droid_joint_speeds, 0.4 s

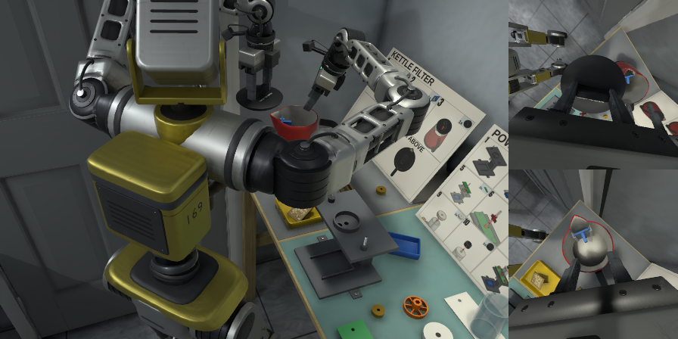R joints 89 22 -84 68 -75 77 -58, 549 -40 215, 1 42 -91, 98 19 9, 51. L joints 129 18 -115 99 -54 77 -29, 400 45 296, 0 1 -100, 99 -12 0, 55. Torso joints 431. Base. Camera -470 -418 841, 68 37 -63, 48 -88 0

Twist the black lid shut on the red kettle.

[-0.62, 0.48, 0.50, -0.42, 0.69, -0.12, -0.78, 0.54, -0.47, -0.58, -0.27, -1.08, 0.04, -0.10, 0.37, 0.59, 0.000, 0.000, 0.000, 0.000]
